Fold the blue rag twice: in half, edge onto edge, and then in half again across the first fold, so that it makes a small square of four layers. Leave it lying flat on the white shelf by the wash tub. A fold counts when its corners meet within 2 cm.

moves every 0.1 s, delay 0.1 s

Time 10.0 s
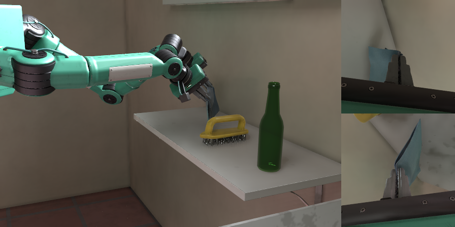C515 R533574566559558556424564514003e418542492 L541575617567571522574434486003e442583655

R513499496500487490500 L490499496501487490500
R508499498500490492500 L492499497501490493500
R503499499500494495500 L495498498500494496500
R500498499 L497498498500497498500
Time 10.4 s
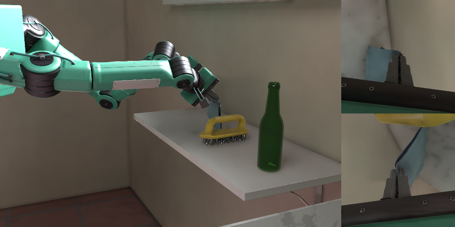C515 R540574564555550567433574500003e419543505 L537575615571560536565424500003e440588652

hold
R496498499499500499500
hold
R496499499
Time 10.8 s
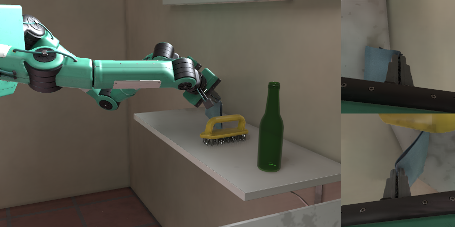C515 R541574564554548569436577497003e420542509 L536575615571559539563422502003e440588651

hold
hold
hold
hold
hold
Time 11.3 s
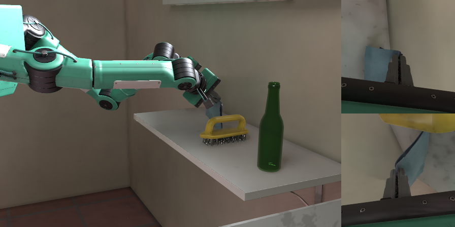C515 R541574564554548569436577497003e420542509 L536575615571559539563422502003e440588651

L497498499
hold
hold
hold
hold
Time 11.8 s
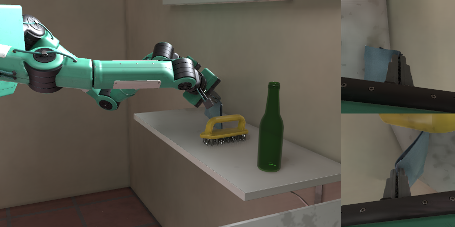C515 R541574564554548569436577497003e420542509 L536574615571559539563422502003e440588651

hold
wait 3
R489501498500500501500 L491502499500500501500
R480505497500500502500 L482506498500500502500e494505505
R470512495500500503500 L472514497500500503500e488509507
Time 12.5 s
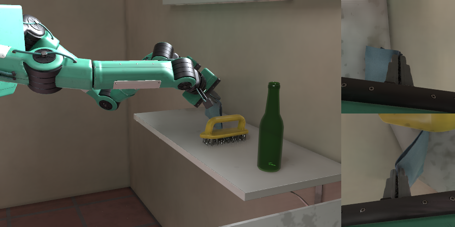C515 R540575564554549569435576497003e419543506 L535575615571559539563423502003e439588651

R463519496500500504500 L465521496499500504500e483514507
R461525497500499505500 L463527497499499505500e480517506
R463529497500499505500 L465531497500499505500e479517506
R466531497500499505500 L467532497500500505500e478516505
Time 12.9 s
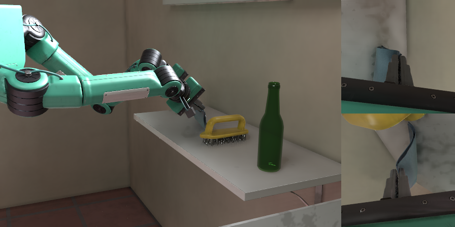C515 R529581563552552568432573497003e414554485 L523582614568563538567426503003e432594655

R466531497500499504500 L468532496499500505500e478515505
R466525497500500504500 L467527496499500504500e480513505
R468519496499500504500 L468521497500500504500
R475511497 L475512498
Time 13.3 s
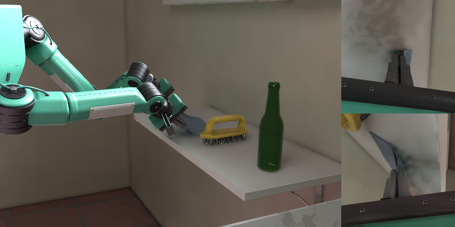C515 R512596562548555568426568497003e408561474 L508597612563568537572431503002e422601658

R484504499500499501514 L485505498500499501514
R495498500500499501513 L495498499500499501513
R502494500500500500528 L502495500500500501529
R504492500500500500500 L504492500500500500500
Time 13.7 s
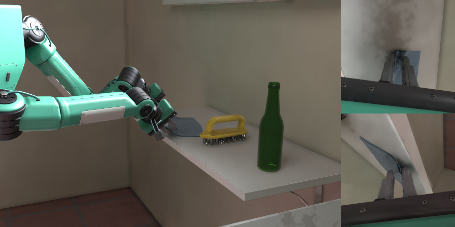C515 R506599561546557568425566496015e405562469 L501601612561569538574433503015e418603659

R501491499 L502491500
R492491499 L492491499
R483491498499499499500 L483491498500501500500
R478482498494496496500 L482481495501508504500e505494505
